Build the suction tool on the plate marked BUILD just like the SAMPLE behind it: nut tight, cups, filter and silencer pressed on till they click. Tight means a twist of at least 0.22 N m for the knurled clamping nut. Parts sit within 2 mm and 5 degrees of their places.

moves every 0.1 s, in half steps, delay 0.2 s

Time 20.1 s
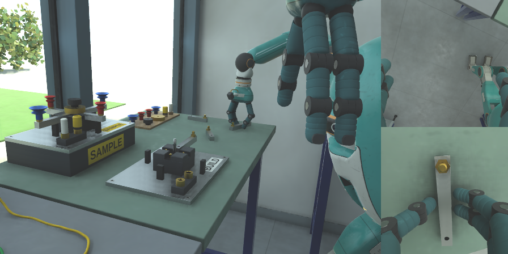C515 R552578554500600500428500569020t500482646i512518647m488518647e618492578 L529516329500600500504500600126t500575645i512426647m488426647e601471318

Rt500505500m500495500
Rt500501500i500499500m500499500
Rt500513494i500490495m500491496
Rt500524487i500480491m500482492
Rt500532480i500474486m500475487
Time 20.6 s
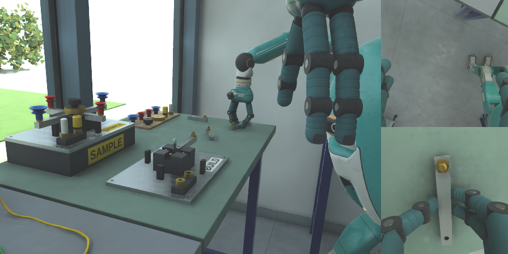C515 R552578554500600500428500569013t500485646i512515648m488515647e618492578 L529516329500600500504500600126t500575645i512426647m488426647e601471318

R500498500
R500490500i500474487m500475488
R500478500t500530482
R500466500
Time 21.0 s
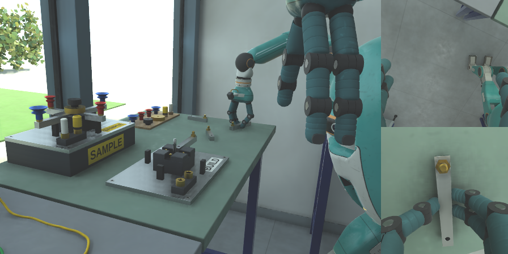C515 R552578554500600500428500569009t500487644i512514646m488514646e618492578 L529516329500600500504500600126t500575645i512426647m488426647e601471318

R500462500
R500474500
R500490500
hold
